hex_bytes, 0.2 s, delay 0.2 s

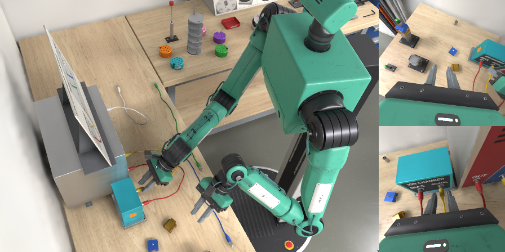R -122 1256 693, -61 74 -29, -42 1 91, 25. L 72 1152 531, -49 78 -39, -62 0 78, 25. Base. Camera 1327, 3 79 61, 100 -4 0

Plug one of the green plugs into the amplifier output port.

7748146CB90D7F06B4C54800800800800800800C57800800800
